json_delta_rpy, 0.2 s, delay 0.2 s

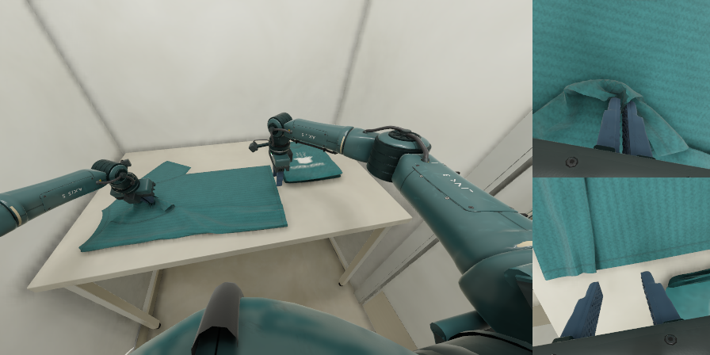R 595 -152 114, 0 0 -100, 100 0 0, 45. L 643 335 46, 36 0 -93, -1 -100 0, 5. Base. Head -11 41. Camera 112 -16 550, 74 -14 -65, -19 -98 0

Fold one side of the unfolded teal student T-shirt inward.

{"left": {"position": {"x": 1.5, "y": -0.1, "z": -1.0}, "rotation": {"roll": 0.0, "pitch": -0.4, "yaw": 0.0}, "grip": 0.06}}
